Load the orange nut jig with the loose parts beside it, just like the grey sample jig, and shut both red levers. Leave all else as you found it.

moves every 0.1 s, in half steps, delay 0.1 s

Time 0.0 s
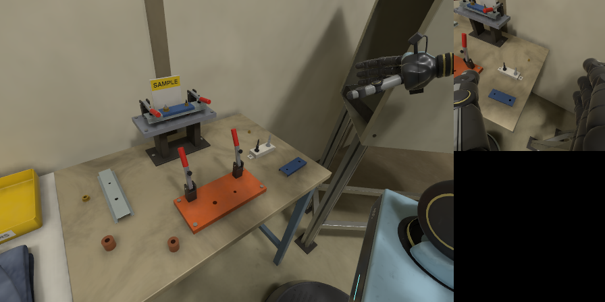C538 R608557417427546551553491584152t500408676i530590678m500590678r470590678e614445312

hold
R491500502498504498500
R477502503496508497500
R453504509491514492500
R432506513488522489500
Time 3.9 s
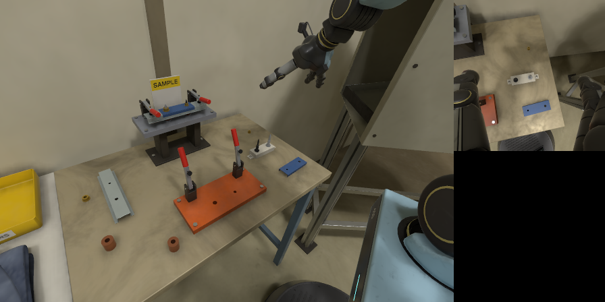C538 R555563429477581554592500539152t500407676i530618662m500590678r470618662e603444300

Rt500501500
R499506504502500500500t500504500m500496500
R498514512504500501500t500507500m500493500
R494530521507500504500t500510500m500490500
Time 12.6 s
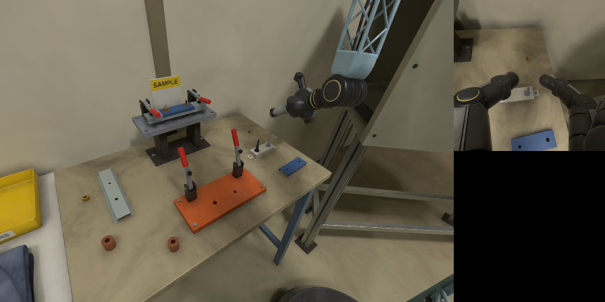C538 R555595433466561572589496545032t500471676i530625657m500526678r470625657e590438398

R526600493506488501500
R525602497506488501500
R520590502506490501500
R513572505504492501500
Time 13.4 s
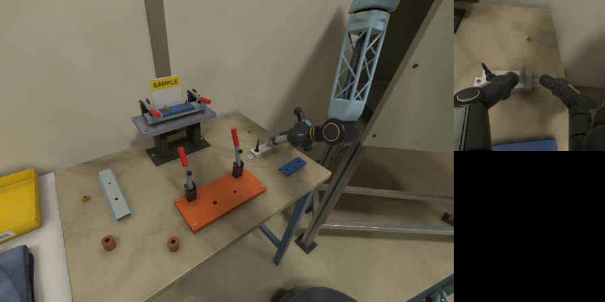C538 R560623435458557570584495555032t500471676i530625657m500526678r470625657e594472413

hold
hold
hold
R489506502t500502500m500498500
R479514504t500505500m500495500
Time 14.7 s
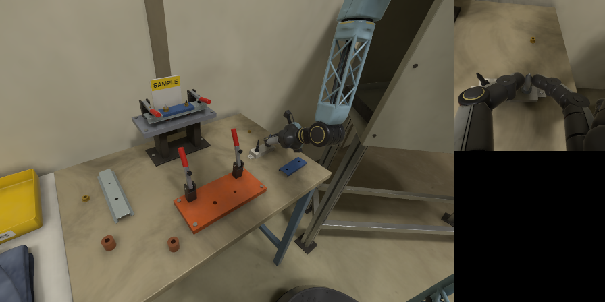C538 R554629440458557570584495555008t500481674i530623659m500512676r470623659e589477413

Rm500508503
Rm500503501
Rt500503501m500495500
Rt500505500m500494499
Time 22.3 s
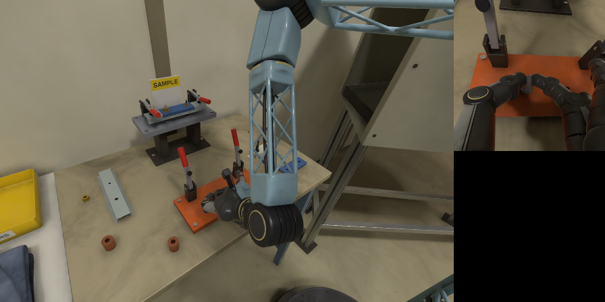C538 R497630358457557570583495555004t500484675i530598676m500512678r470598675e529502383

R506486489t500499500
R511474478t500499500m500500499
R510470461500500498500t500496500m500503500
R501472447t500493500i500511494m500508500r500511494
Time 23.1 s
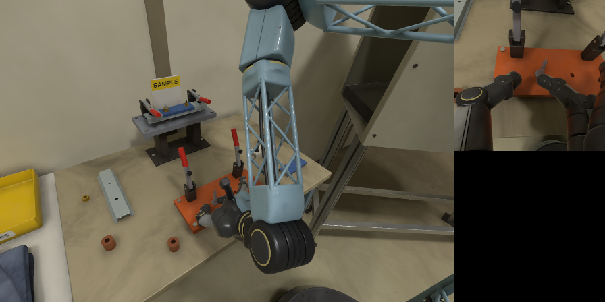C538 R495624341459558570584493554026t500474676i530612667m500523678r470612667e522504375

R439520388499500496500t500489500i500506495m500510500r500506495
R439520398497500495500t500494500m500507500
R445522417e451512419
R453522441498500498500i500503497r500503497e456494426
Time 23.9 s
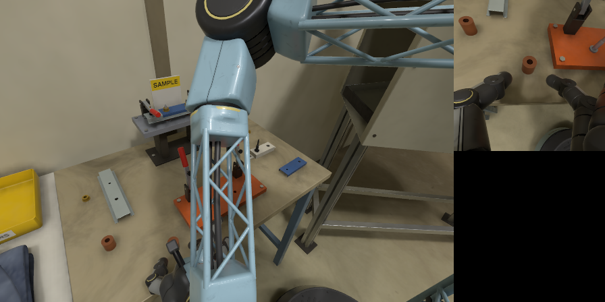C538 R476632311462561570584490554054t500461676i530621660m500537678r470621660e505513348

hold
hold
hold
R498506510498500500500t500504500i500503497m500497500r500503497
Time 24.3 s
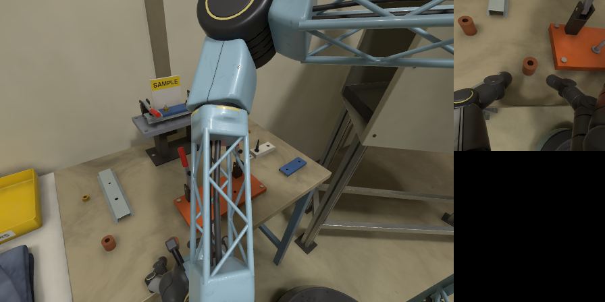C538 R475632312462561570584490554054t500461676i530622660m500537678r470622660e505513349

R494512519t500502500m500498500
R488518530498498502500t500505499i500501499m500492499r500501499
R485522534t500502500i500503497m500498500r500503497
R483524533t500502500m500497500
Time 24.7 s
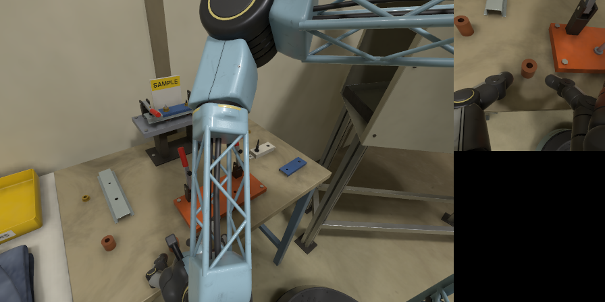C538 R474635315462562569583491554048t500463676i530621660m500535678r470621660e506513351

R486524530t500507499i500502498m500492498r500502499
R489520524t500501500i500504496m500499500r500504496
R492514517i500505496m500502500r500504496
R494506507m500504501
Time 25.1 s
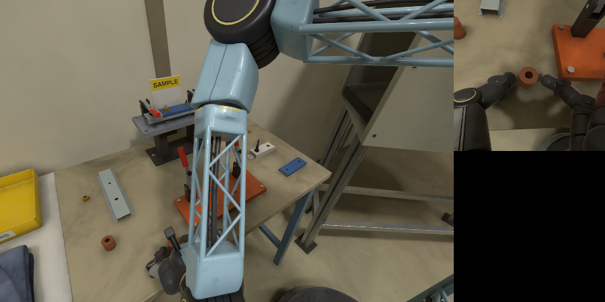C538 R471639321461561569583491555038t500467675i530619662m500528677r470621660e508514353

R498502502
R500500500i500504496
Ri500503497
hold
Rt500503500i500503498m500497500
Rt500506500m500494500
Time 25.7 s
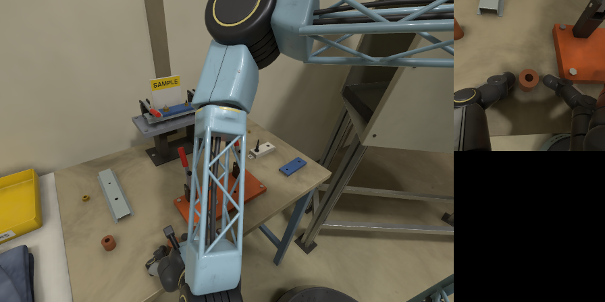C538 R470640322461562568583492555043t500466676i530622659m500532678r470624657e508514354

Rt500510500m500491500
Rt500501500i500501499m500498500
Rt500506499i500496503m500491498r500496504
Rt500511497i500493506m500484495r500493506
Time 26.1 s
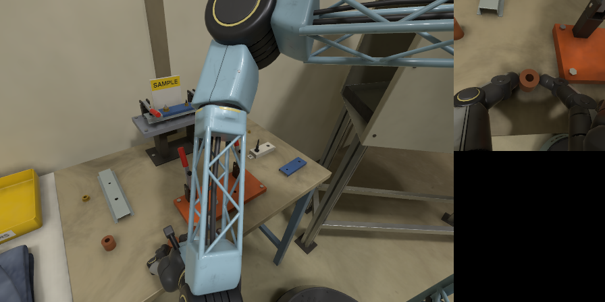C538 R470640322461562568583492555030t500472676i530624657m500525678r470624657e508514354

Rt500514496i500492506m500480493r500493506
Ri500492506r500492506
Rt500513496i500492506m500482494r500492506
Ri500492505r500492506
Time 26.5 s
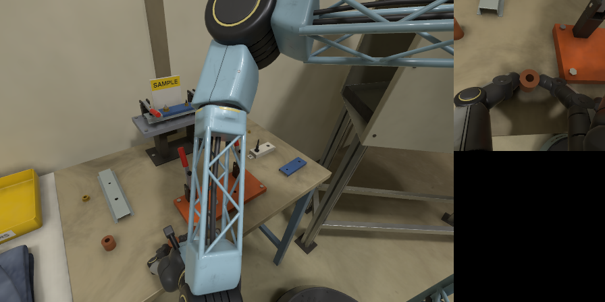C538 R470640322461562568583492555024t500474675i530616664m500522677r470617663e508514354

Ri500492505r500492505
Ri500492505m500481493r500492505
Ri500492505r500492505
R500498500i500492505r500492505
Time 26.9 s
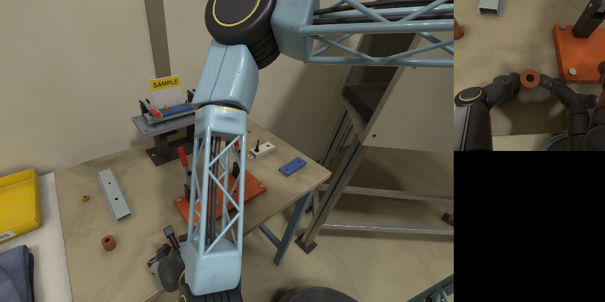C538 R470640322461562568583491555024t500475675i530607670m500522677r470609669e508514354

R502486502i500491504r500492505
R505470507
R518454524
R534444544
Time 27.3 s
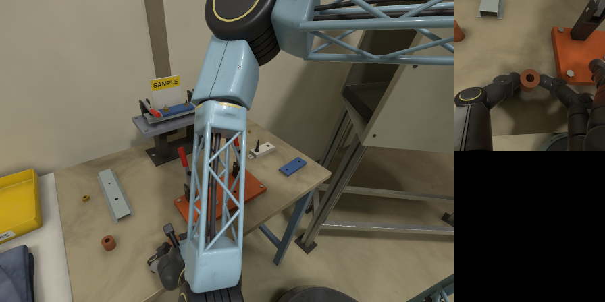C538 R471638323461562568583491555024t500475675i530596675m500522677r470601674e508512355

R548436565
R558434577
R562438584e553432570
R562442586e559436569
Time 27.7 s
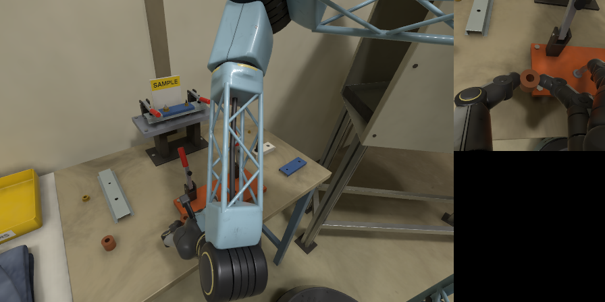C538 R479626334461562568583492555024t500475675i530595676m500522677r470600675e514499366

R559450581
R556458575
R548476563
R539490551
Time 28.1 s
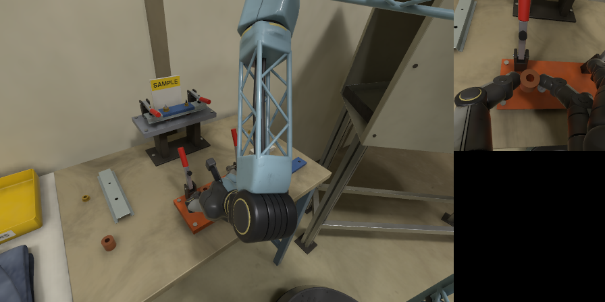C538 R491615350461562568583492555024t500475675i530595676m500522677r470600675e526486379

R524506531502502498500
R511514515
R502514502
hold
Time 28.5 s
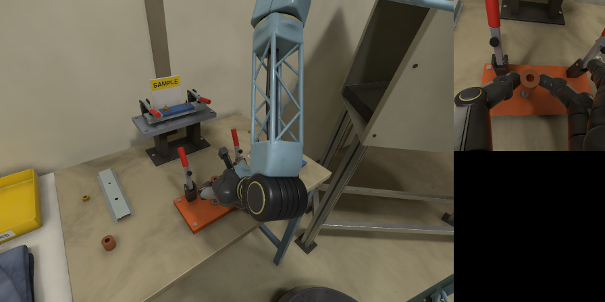C538 R497616358462562569583491555024t500475675i530595676m500522677r470600675e531484383

hold
hold
hold
R500508498500500502500
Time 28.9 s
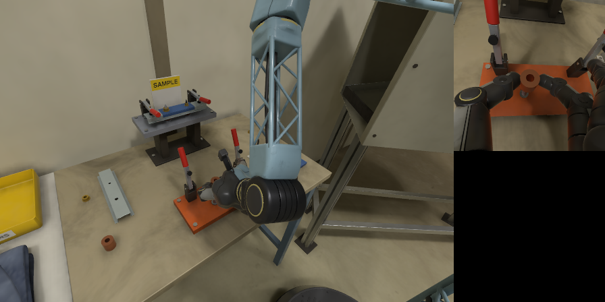C538 R497617358462561569583491554024t500475675i530595676m500522677r470600675e530485383

R500520498
R500530500
R500534500
R500540500
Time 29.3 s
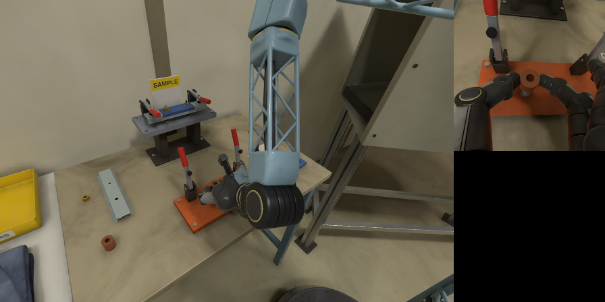C538 R497621358461561569584492554024t500475675i530595676m500522677r470600675e530488383

R500548498
R500550498
R500544498
R502532500
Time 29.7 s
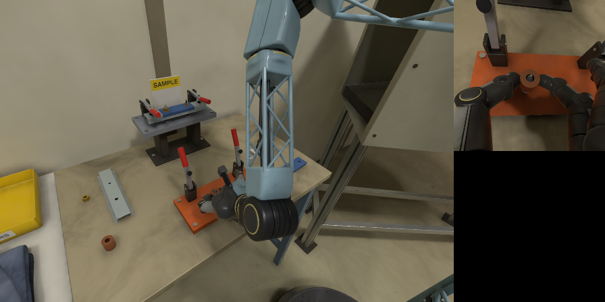C538 R497630358461561569584492554024t500475675i530595676m500522677r470600675e528497381

R502522500
R500512500
hold
hold
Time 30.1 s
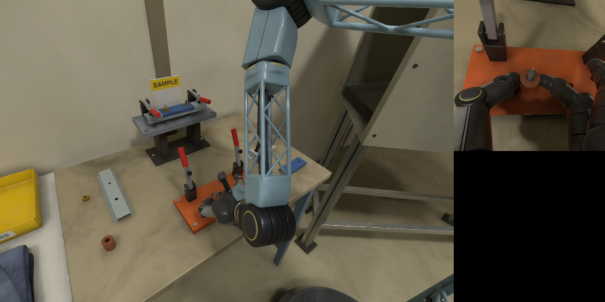C538 R497634358461561569584491554024t500475675i530595676m500522677r470601674e527501381

hold
Rt500506498m500490497
R502498498t500501500m500499500
R502496498t500499500m500501500
R502494498
R504482493t500499500m500500499
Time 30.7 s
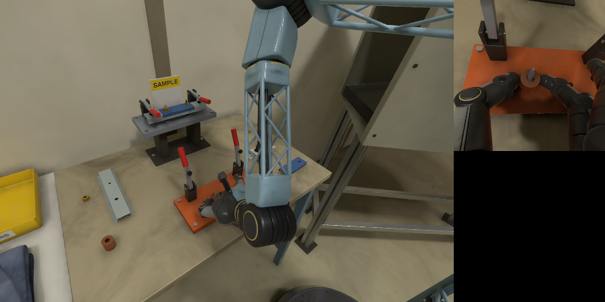C538 R497634357461561569583491554027t500474676i530595676m500524678r470601674e527501381

R509468487t500499500i500502499m500501500r500502499
R515454485t500495500i500504498m500505500r500503498
R525450487500500502500t500493500i500516492m500508500r500513492
R547446501499498504500t500493500i500520489r500514491
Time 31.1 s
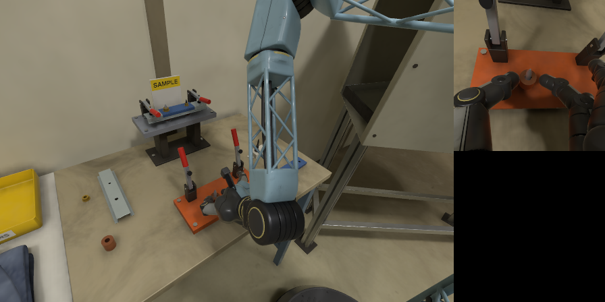C538 R499627355461561569583492555033t500471676i530598674m500527678r470602673e527497381

R571446525499498506500i500516490r500513491e542460535
R586456556499502504500i500514490r500509493e565462552
R589470582501504504500i500510492r500508493e574460558
R584484599501506504500r500507494
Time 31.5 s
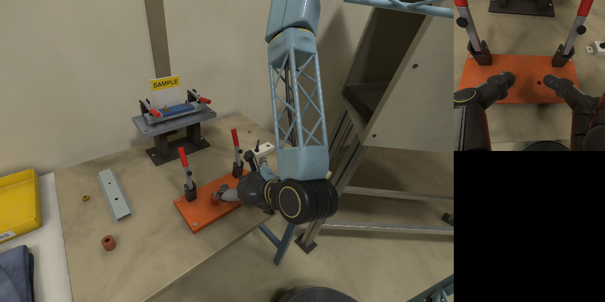C538 R513618362460561568584495554044t500466676i530620661m500532677r470618663e535489388

R578490606502508502500i500502498r500505495
R573496611502510502500i500503497r500503497
R569502614502512502500i500504496
R562508617504512501500
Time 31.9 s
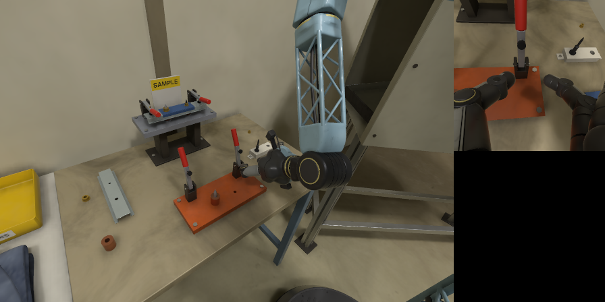C538 R529616383462559571587497550044t500465676i530621660m500533677r470624657e551481398

R558512616504512499500i500504496
R551516612502510498500i500503497
R544518607502510500500
R531520590500508500500
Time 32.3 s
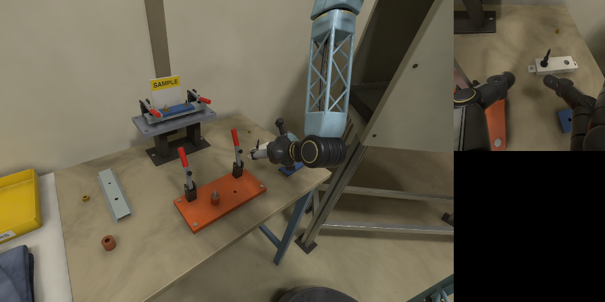C538 R540619407467558575590496543044t500465676i530621660m500533677r470624657e566476405

R520518571500506500500i500503497
R508516549500504498500
R500514531
R497508514i500503497
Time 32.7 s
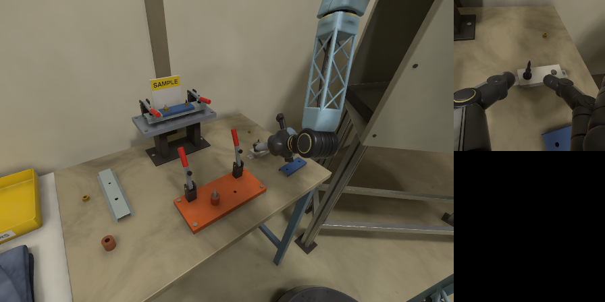C538 R543622420470557576592495540044t500465676i530620661m500533677r470624657e573475408

hold
Ri500503497
Ri500506495
R498500500
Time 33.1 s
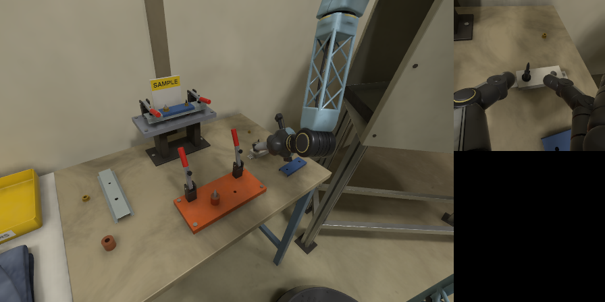C538 R543623421470557576592495539044t500465676i530618663m500533677r470624657e573475408

Ri500505496
Ri500503497
hold
R498500500
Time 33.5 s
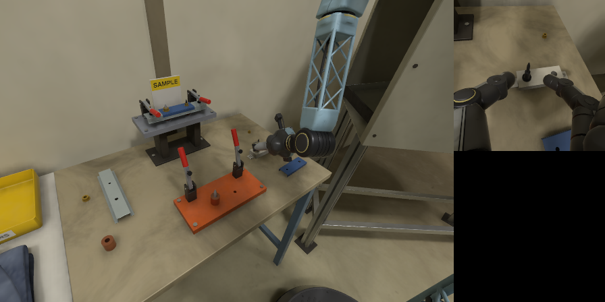C538 R543623421470557576592495539044t500465676i530624658m500533677r470624657e573475408

hold
hold
hold
R498508508t500503500m500498500
R494514517t500507500m500494500
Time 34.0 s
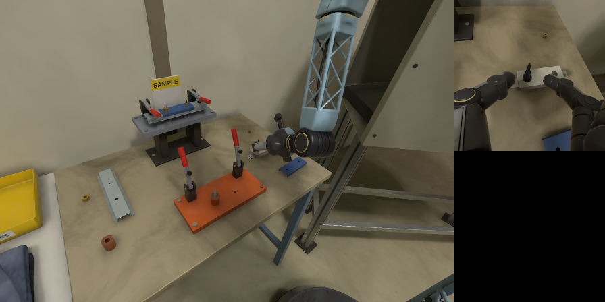C538 R543623421470557576592495539044t500465676i530625657m500533677r470624657e573475408

R491518523t500510500m500491500
R491518523t500510500m500489500
R491518523t500503499i500499501m500496499r500499501
R491516523t500500501i500501500m500501500r500501500
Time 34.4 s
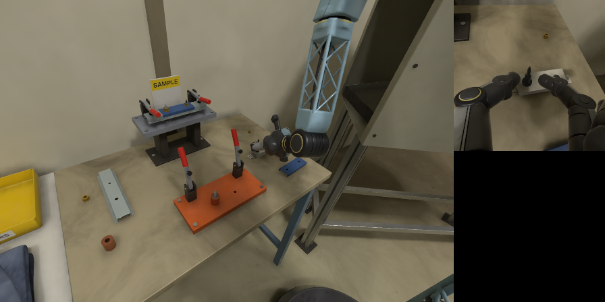C538 R541627426470557576592495539025t500475676i530625657m500523678r470624657e573478408

R492514521t500502501m500499501
R494510517t500501500i500499500m500499500
R498506508t500507497i500497503m500490497r500495504
R500502502t500502500i500501499m500499500r500499500
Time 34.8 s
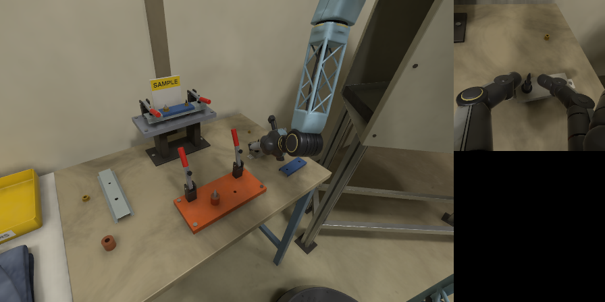C538 R539629430470557576592495539023t500476676i530623659m500522678r470625657e573480409

Rt500502500i500503497m500499500
Rt500505499i500500499m500494498r500498502
Rt500499500i500503497m500502501r500502499
R500500500t500502500i500503497m500497500r500500501
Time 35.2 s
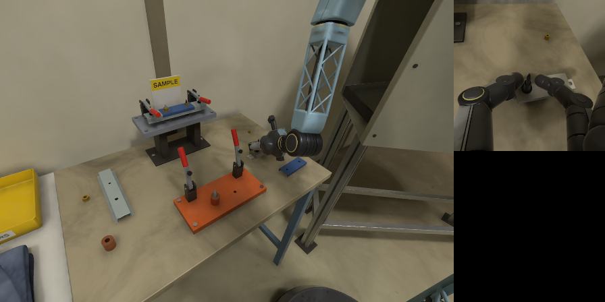C538 R539630430470557576592495539013t500480675i530619662m500517676r470623658e573480409

Rt500500501i500506495m500502502r500502498
Rt500503501m500498501
Rt500503501m500497501r500501499
Rt500504500
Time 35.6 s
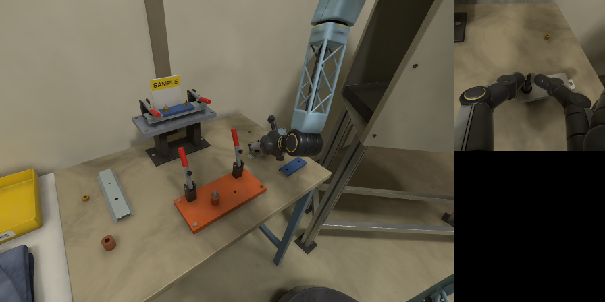C538 R539630430470557576592495539013t500481676i530623658m500517678r470621660e573480409

Rt500505500m500495500
Rt500505500m500495500
Rt500505500m500495500
Rt500501500m500499500
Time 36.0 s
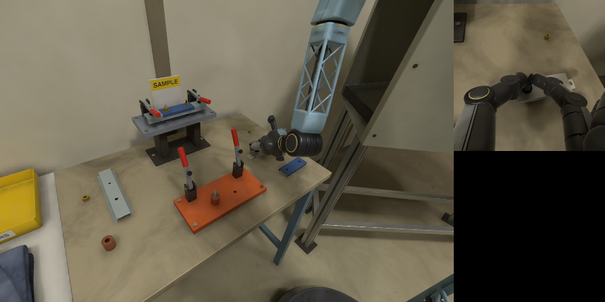C538 R539630430470557576592495539004t500485676i530624657m500513678r470623659e573480409

Rt500504498i500499501m500492497r500500499
Rt500508496i500495504m500486493r500497503
Rt500511495i500491508m500482492r500493506
Rm500484492r500492506
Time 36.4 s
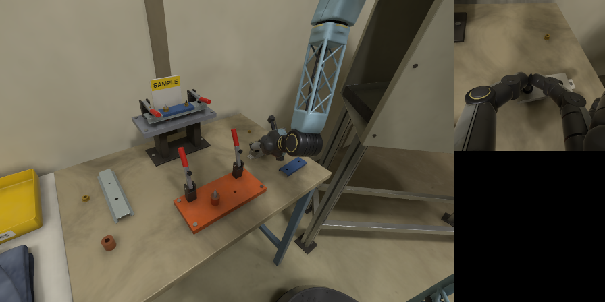C538 R539630430470557576592495539001t500487676i530621660m500511678r470619662e573480409

Rt500511495i500492506m500483492r500492506
Ri500492506r500493505
Ri500492505r500493504
Ri500493505r500495503
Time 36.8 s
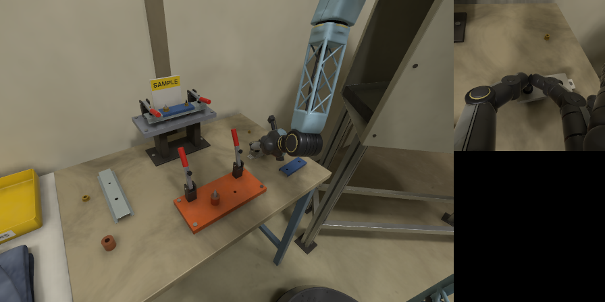C538 R539630430470557576592495539001t500487675i530611668m500511677r470610669e573480409

Rr500495503
Ri500496503r500494503
Ri500501499
R502500500
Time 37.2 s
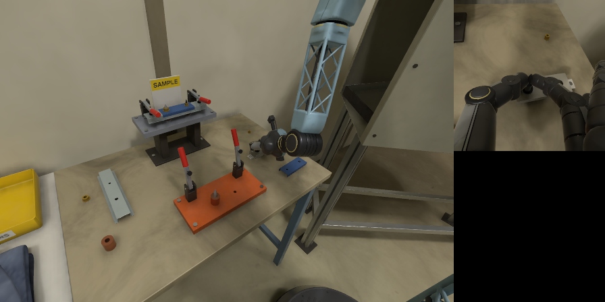C538 R539630430470557576592495539001t500487675i530606672m500511677r470603673e573480409

Rr500495502
hold
Rr500495502
hold
R500496500
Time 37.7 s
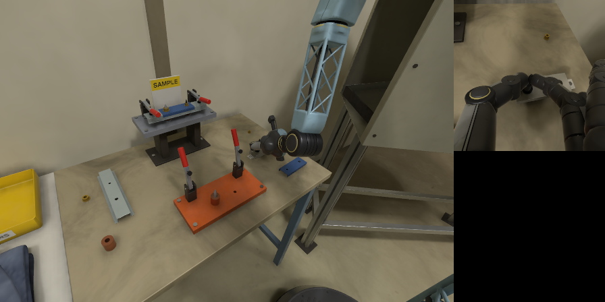C538 R540630430470557576592495539001t500487675i530603673m500511677r470596675e573480409

R500484500
R500470498
R500460492
R498458481
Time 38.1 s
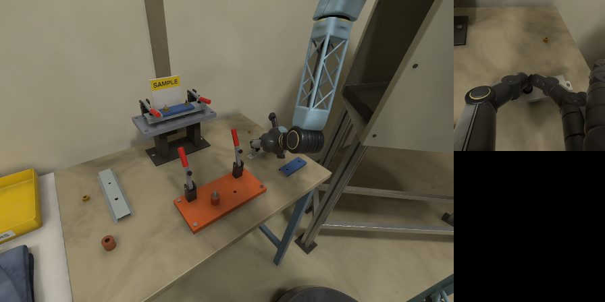C538 R540626429470557576592495539001t500487675i530603673m500511677r470595676e573477408

R493462454500496500500
R489470426500492500500
R484478399500488500500
R480482386500488500500e450508484
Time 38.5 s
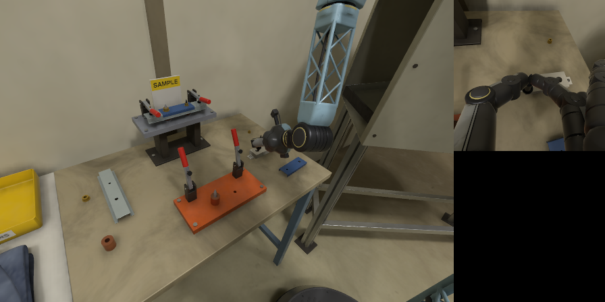C538 R538619419468558575590495543001t500487675i530603673m500511677r470595676e572471406

R471484380498488498500
R461488380498490498500
R450492384500492500500
R443496390500492500500
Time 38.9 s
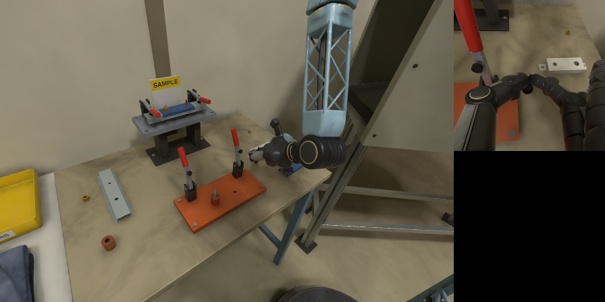C538 R532616395463559572587494550001t500487675i530603673m500511677r470595676e561473402

R436500403502494500500
R434504415502494502500
R440510435
R453514452502496502500
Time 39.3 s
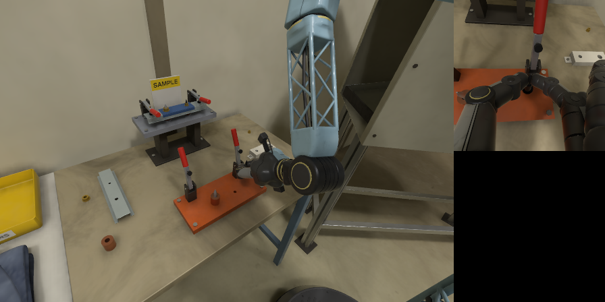C538 R519616376459558570584495553001t500487675i530603673m500511677r470595676e547481395

R471518472
R486520487
R496514497
hold
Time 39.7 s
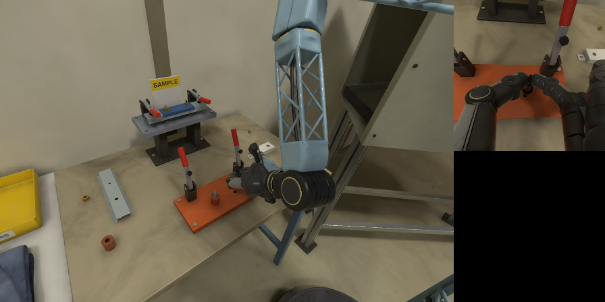C538 R514620371458557570584495554001t500487675i530603673m500511677r470595676e540487391

hold
hold
R500502500
R500506498500500502500
R500510498498500502500
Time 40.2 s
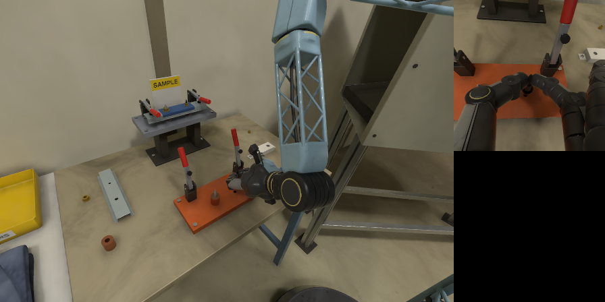C538 R514620371458557570584495554001t500487675i530603673m500511677r470595676e540488391

R500512500
R500512500
R500512500
R500512498
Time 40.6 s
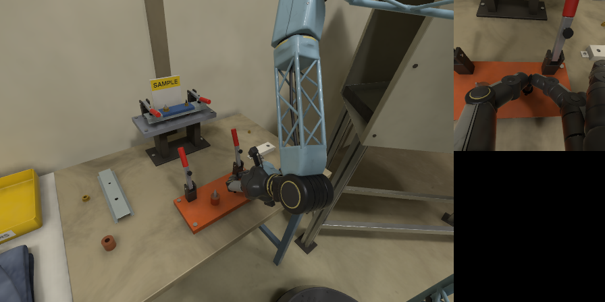C538 R514623370458558570584496554001t500487675i530603673m500511677r470595676e540490392

R500512500
R500512500
R500512500
R500512500
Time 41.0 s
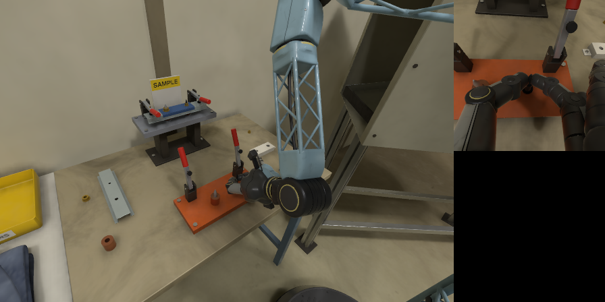C538 R514625370458558570584496554001t500487675i530603673m500511677r470595676e540493391

R500510500
R500510500
R500512498
R500514498
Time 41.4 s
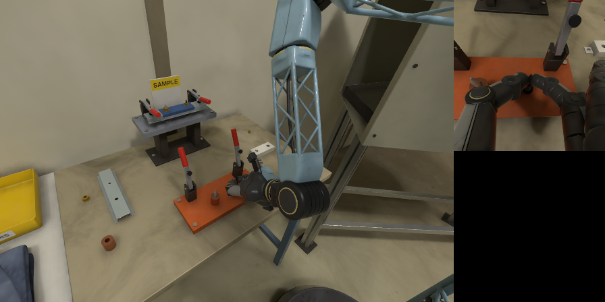C538 R514627371458558570584496554001t500487675i530603673m500511677r470595676e539495391

R500512500
R500510500
R500510500
R500510500
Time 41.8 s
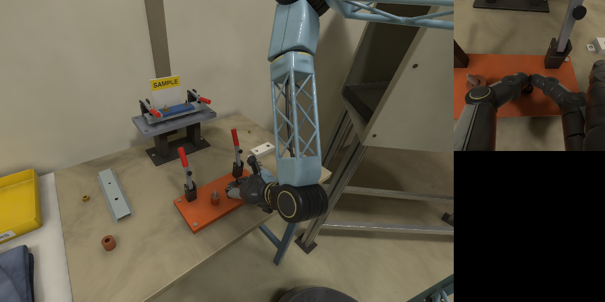C538 R514630370458558570584496554001t500487675i530603673m500511677r470595676e539497391

hold
R502498500
hold
hold
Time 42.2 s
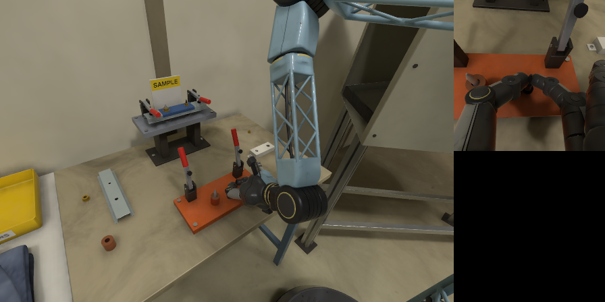C538 R514630371458558570584496554000t500487675i530603673m500511677r470595676e539498391

hold
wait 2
R500500498t500508497i500503498m500488495
R503498496t500502499i500501499m500496499
Rt500499500i500501500m500501500
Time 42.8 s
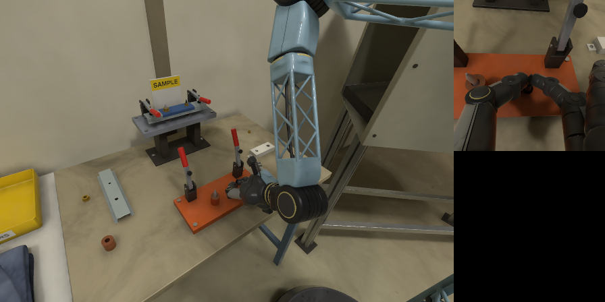C538 R514630370458558570584496554001t500487675i530603673m500511678r470595676e539498391

R503496496
R506486489t500499500
R510476480i500501499m500500499
R507468467500498500500t500497500i500502499m500503500r500504498
